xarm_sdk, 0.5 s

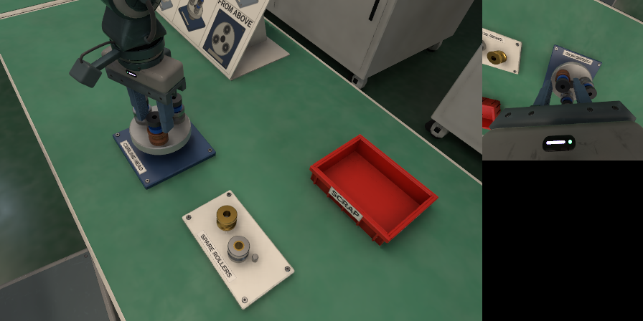R 486 0 116, 1 -1 -100, -51 86 -1, 42. Base. Camera 398 -412 528, 33 51 -79, 87 -48 5
arm.set_servo_cartesian([486.3, -0.4, 115.7, -179.5, 0.1, -149.2])
arm.set_gripper_position(323)
base.move(0.0, 0.0, 0.0)

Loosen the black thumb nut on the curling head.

arm.set_servo_cartesian([486.4, -0.2, 115.6, -179.5, 0.1, -148.9])
arm.set_gripper_position(285)
base.move(0.1, 0.0, 0.0)
